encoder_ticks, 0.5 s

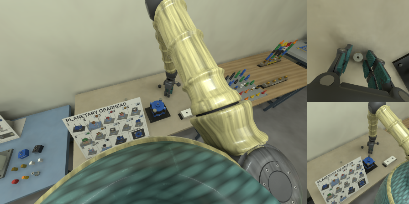R joints 115 0 -20 101 -130 23 -94, 691 -395 23, -1 0 -100, -61 79 1, 40. Torso joints 804. Base. Head -21 53. Camera 119 -28 793, 55 -22 -80, -37 -93 0
3352,2047,1823,3198,570,2314,981,40,804,0,0,2048,1804,2656

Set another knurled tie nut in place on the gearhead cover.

3352,2046,1823,3198,570,2315,981,0,803,0,0,2048,1804,2656
